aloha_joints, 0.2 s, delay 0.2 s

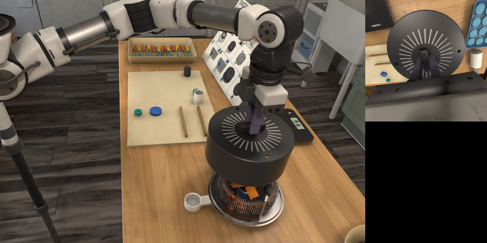R joints -28 103 82 81 78 100 118, 795 -133 219, -1 1 -100, 12 -99 -1, 17. Torso joints 687. Base. Camera 560 -614 632, 12 77 -63, 99 -12 5
[-0.494, 1.805, 1.436, 1.415, 1.354, 1.746, 2.063, 0.16, 0.687, 0.000, 0.000, 0.000]

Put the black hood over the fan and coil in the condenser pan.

[-0.397, 1.798, 1.456, 1.324, 1.372, 1.736, 2.088, 0.00, 0.687, 0.000, 0.000, 0.000]
